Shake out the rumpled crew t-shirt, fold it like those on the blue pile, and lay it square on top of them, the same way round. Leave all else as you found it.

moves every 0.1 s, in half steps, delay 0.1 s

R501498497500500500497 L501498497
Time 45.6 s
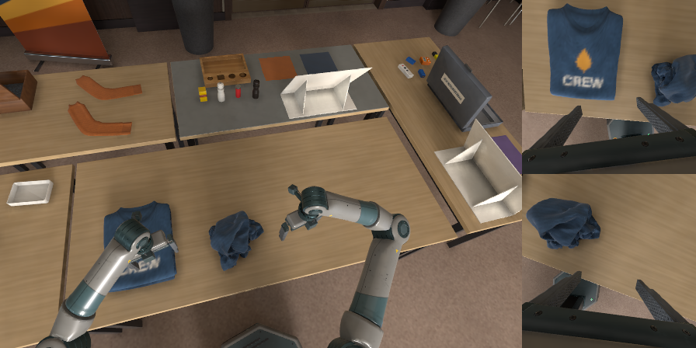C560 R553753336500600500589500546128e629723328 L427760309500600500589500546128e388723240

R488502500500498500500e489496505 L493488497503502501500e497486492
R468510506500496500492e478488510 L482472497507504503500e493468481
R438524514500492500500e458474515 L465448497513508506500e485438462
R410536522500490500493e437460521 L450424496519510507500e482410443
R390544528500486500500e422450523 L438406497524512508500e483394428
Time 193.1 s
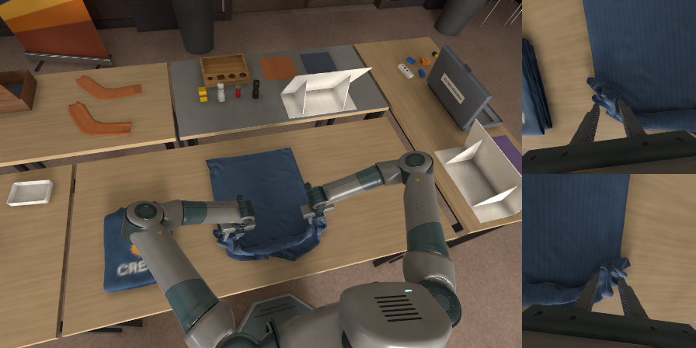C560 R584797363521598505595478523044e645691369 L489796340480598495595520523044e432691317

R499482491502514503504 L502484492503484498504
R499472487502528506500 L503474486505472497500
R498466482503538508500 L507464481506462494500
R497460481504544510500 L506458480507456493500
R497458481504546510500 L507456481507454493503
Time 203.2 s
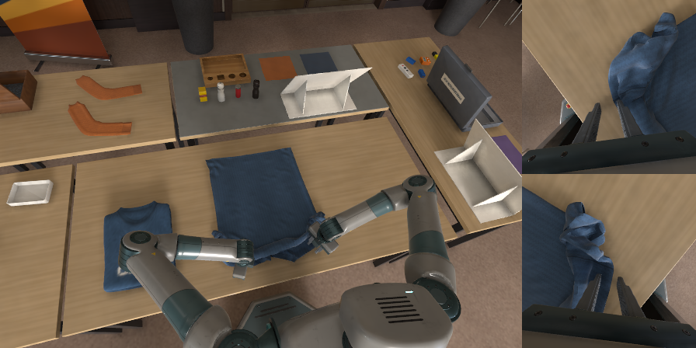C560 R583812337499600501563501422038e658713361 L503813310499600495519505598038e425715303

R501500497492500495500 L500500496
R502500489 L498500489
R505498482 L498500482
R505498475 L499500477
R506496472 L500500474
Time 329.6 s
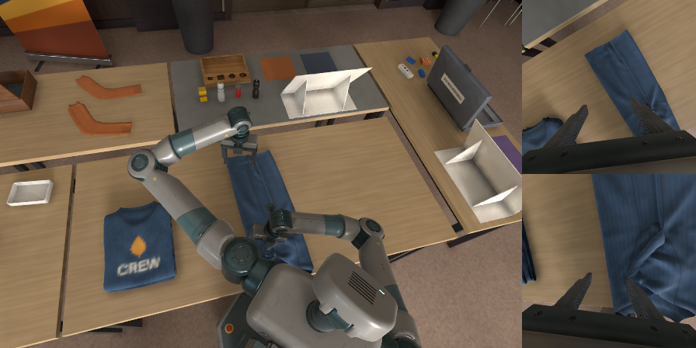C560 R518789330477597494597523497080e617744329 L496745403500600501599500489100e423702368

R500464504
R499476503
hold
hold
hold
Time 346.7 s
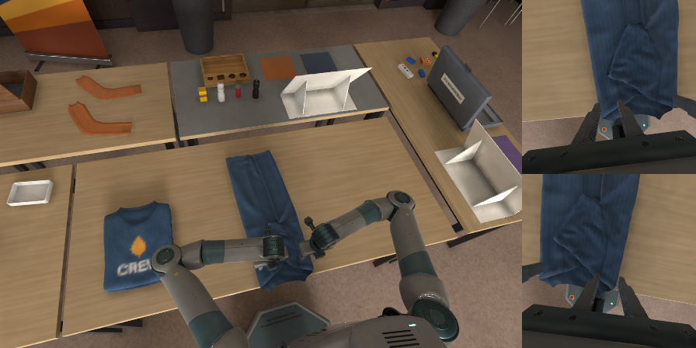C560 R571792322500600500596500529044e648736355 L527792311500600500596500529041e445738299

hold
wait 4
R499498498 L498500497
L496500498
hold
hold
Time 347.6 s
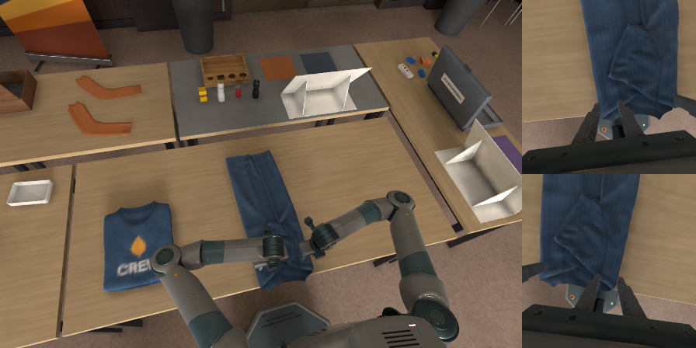C560 R570792322500600500596500529040e648735355 L527792311500600500596500528041e444738299

hold
hold
R499512498 L501510497500502500503
R498524497500500500503 L501524497
R498544497 L498544497500500500495
R498558497500502500493 L499560498500500500493
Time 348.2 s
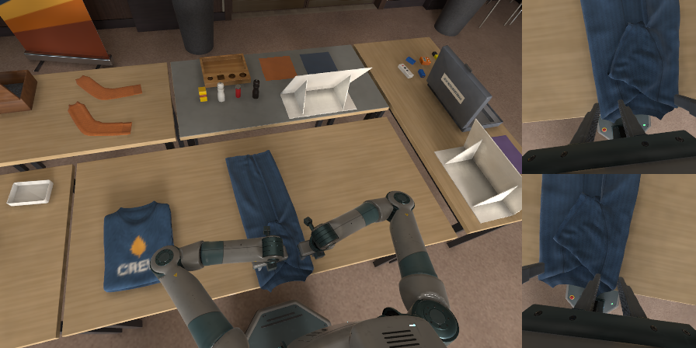C560 R570794322500600500596500529043e648737354 L526794311500600500596500528044e444738298

R498570497 L499570498
R498574497 L500574500
R498564497 L500564500
R499550498 L500550500
R499532498 L499532498
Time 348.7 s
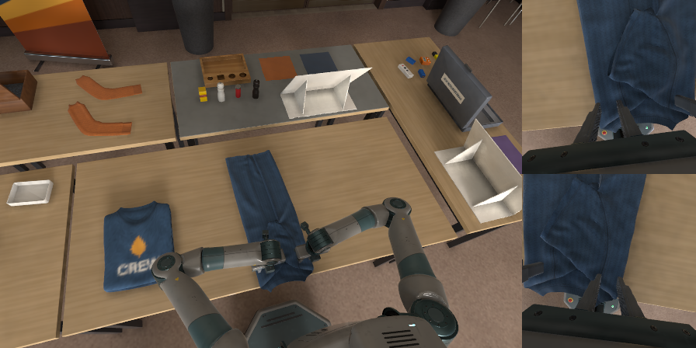C560 R570806322500600500596500528036e649744351 L526807311500600500596500528037e444746294

hold
hold
hold
hold
hold
hold
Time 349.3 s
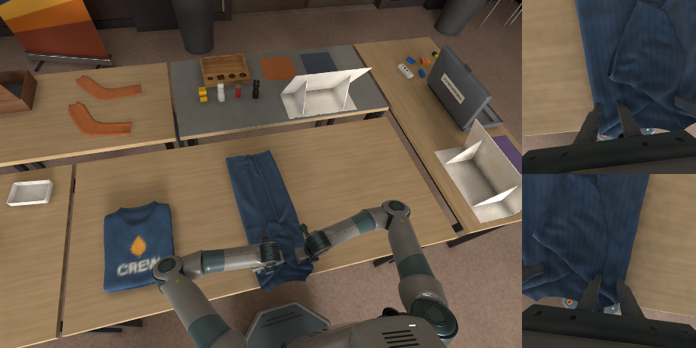C560 R569811322500600500596500528036e649747350 L526811311500600500596500528037e444748293

R501500497 L502500499
L502502499
R501502497
R501502497 L501502497
R501504497 L501502497
L501502497
L501502497
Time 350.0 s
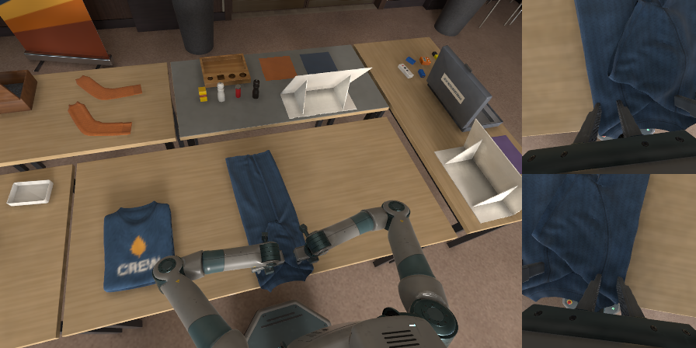C560 R569811321500600500596500528036e649747350 L526812311500600500596500528037e444748292

L501502497
R501500494 L501504494
R504502491 L504504491
R505502485 L505504485
R505500482 L505502482
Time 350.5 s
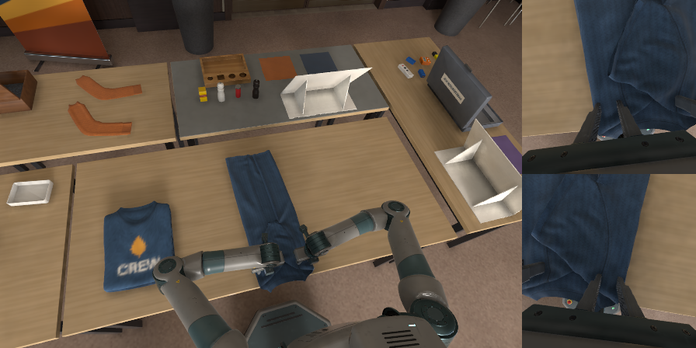C560 R570812321500600500596500528036e649747350 L526813310500600500596500528037e444749292

R506498480 L506502480
R508500479 L507500477
R507502477 L507500477
R507502477 L508500476
R507502477 L507502477
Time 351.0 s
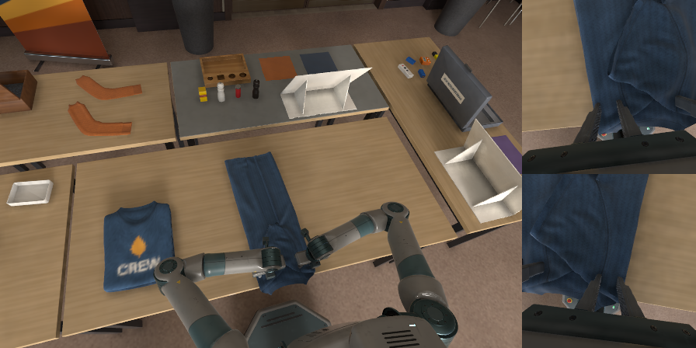C560 R571812317500600500596500528036e649749349 L527813306500600500596500528037e444750292

R507502477 L507502477
R507502477 L507500477
R507502477 L507500477
R506500480 L507502477
R505500482 L506502480
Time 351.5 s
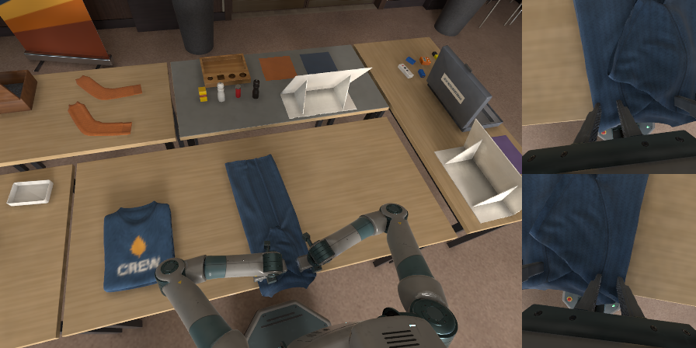C560 R572812313500600500596500528036e649750348 L528813303500600500596500528037e445752291

R503500486
R502502489 L502500489
hold
hold
hold
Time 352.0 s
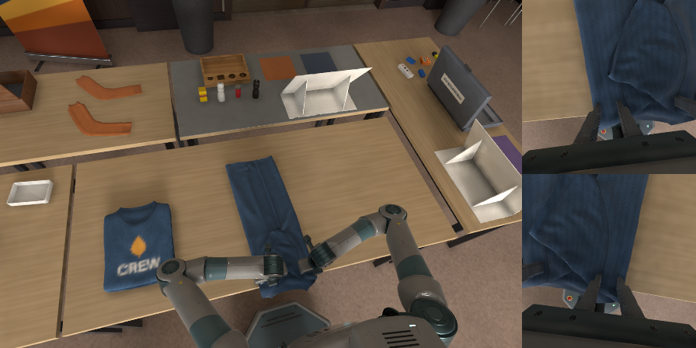C560 R572812311500600500596500528036e649751348 L529813300500600500596500528037e445753291

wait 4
R500480500 L499480498
R500456504 L497456502
R500432519500506500500 L490432511500494500500
R503418534501512502504 L483418522499486498504
R505418549499524503500 L478416533501474497500
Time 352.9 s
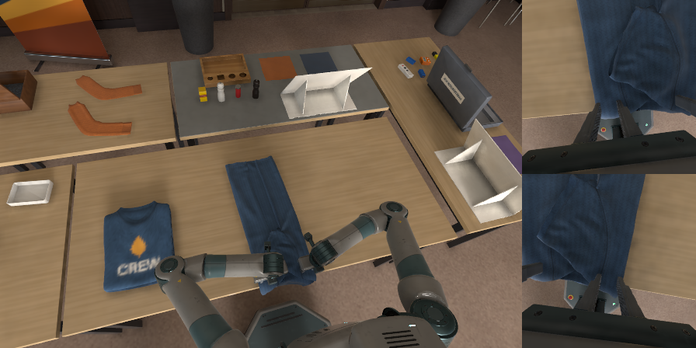C560 R573806312500600500596500526036e648748349 L528806301500600500596500529037e445750293

R508422557499536503500 L474420541500464496500
R508424564498542504500 L470424545500458496500e463428502
R507424571498546504500 L463426550500454496500e458416498
R506422577498546504500 L459428555500454496500e461420494
R504422581498548504500 L458428560500452496500
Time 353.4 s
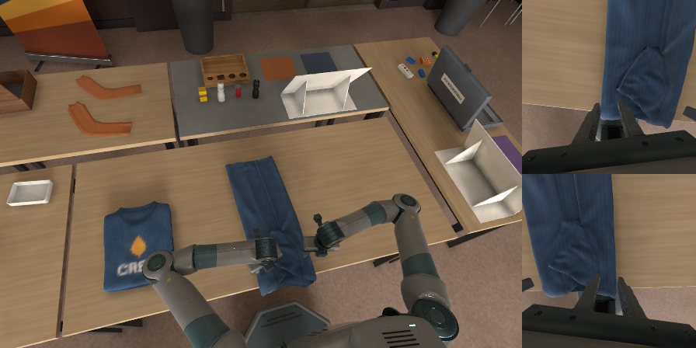C560 R574790325497600499600503502040e654738353 L522791310503600500585497552041e439737294

R499426584498548504500 L461432565500452496500
R493432583498548504500 L463436569500452496500
R492444576495546503500 L468444565500452496500
R491452568495546503504 L475452561498452497500
R489460564495548503500 L477458560498452497500
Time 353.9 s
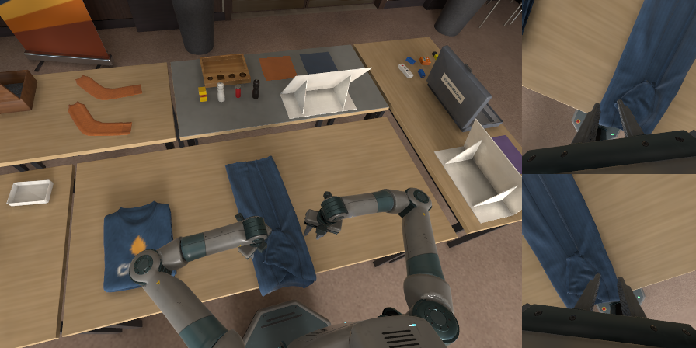C560 R573777341495600498595504470041e659728354 L515778323506600501563495577041e433726292

R486462564497548502497 L478462559497454495500
R484464565497548502500 L477462564497454495500
R483464566497548502500 L476462567497452495505
R481464567497548502500 L479462571498452497500
R482462568497548502500 L480462570498452497500
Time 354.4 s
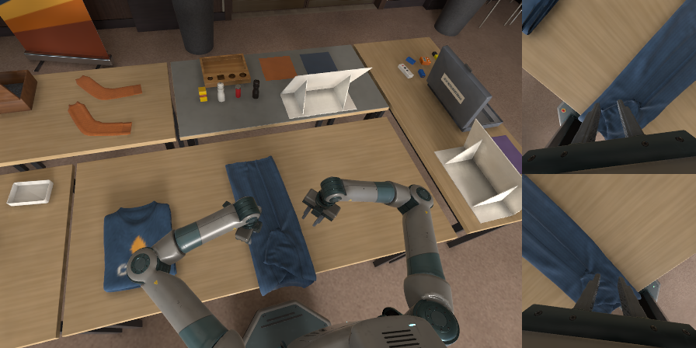C560 R570770354492600496580504440041e658724355 L510771336509600501535496594046e433722293

R482462568495546503500 L481460571498452497497
R482462568495546503505 L480460572498452497500
R480462570495548503500 L480460572500452496500
R480462570497548502497 L479462571500454496500
R480462570497548502500 L480462570500454496500
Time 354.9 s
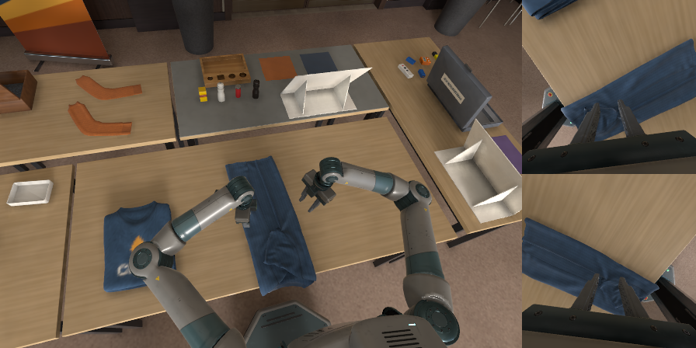C560 R566763369490599495556502417045e654720357 L506764351511599502502498600043e435718297

R479462568497546502500 L482464568498454497500
R481468560497540502500 L484468560498460497505
R485474547498532501500 L487474546499468498500
R491484530498520501500 L489482528499480498497
hold
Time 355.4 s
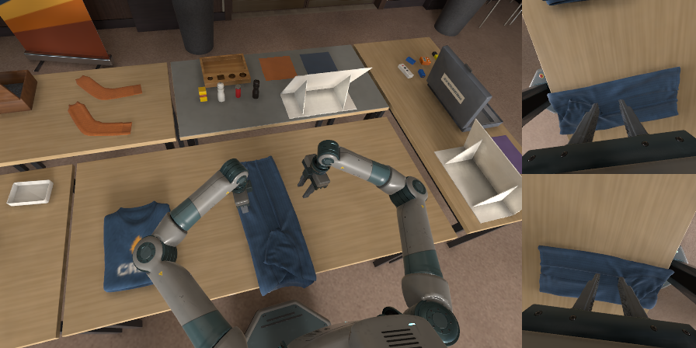C560 R563757381488599495531500405043e649716359 L503758363513599503475500597048e438714300

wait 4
R501498497
hold
hold
B502500500
B510500501
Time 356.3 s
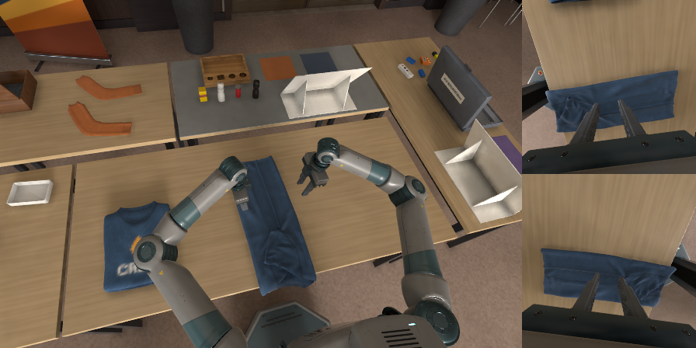C560 R562756382487599496529499404043e648715359 L502757364513599503472501596045e439713301

B520500502
B530499502
B538499502
B543499503
B545499503
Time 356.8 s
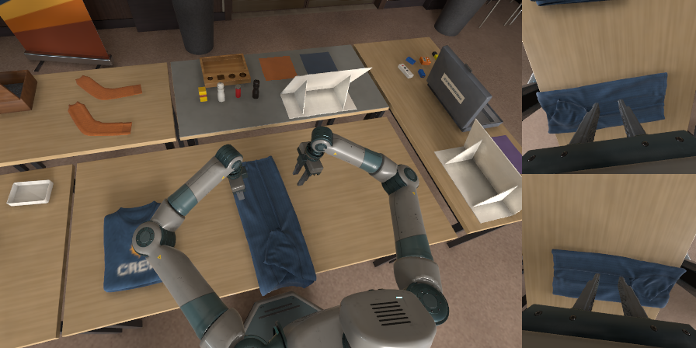C560 R557757396487599495529499404043e644715371 L498757378513599503472501596045e436714312

L501496494 B545499503
B542499503
B537500503
B529500502
B520500501
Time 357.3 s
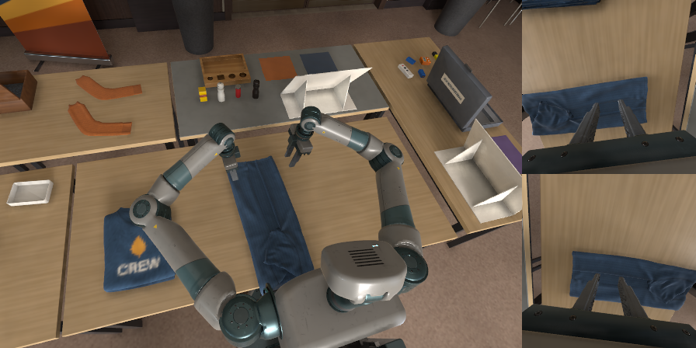C560 R550757418487599495530499405043e637715394 L490757399513599503471501596045e429713333

B509499500
hold
hold
hold
hold
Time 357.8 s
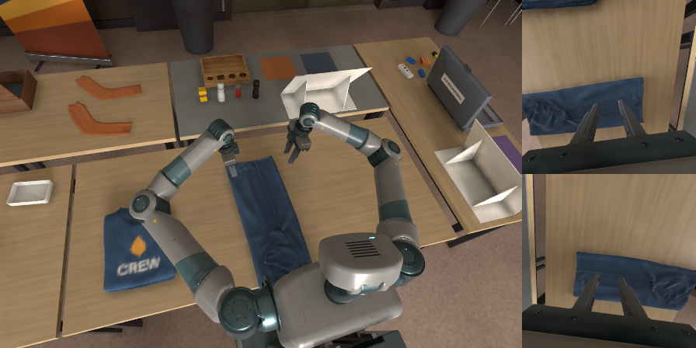C560 R550756420487599496531500405043e636715400 L490756402513599504471500596045e427713337

hold
hold
hold
hold
hold
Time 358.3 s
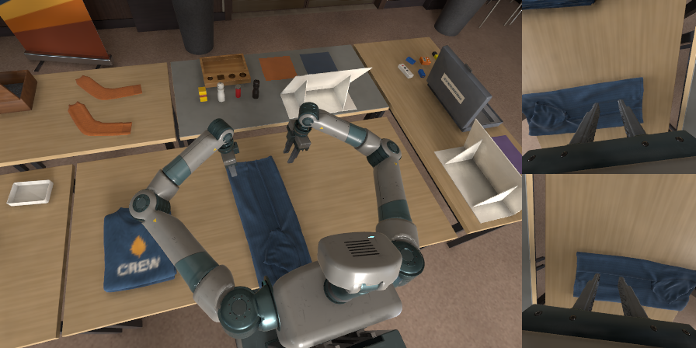C560 R549756421487599495531499405043e636715400 L490757402513599503471501596045e427713338

hold
hold
R501504497 L501504497
R501516497e496520500 L501516497e504520502
R501532497e496534500 L501532497e504534502
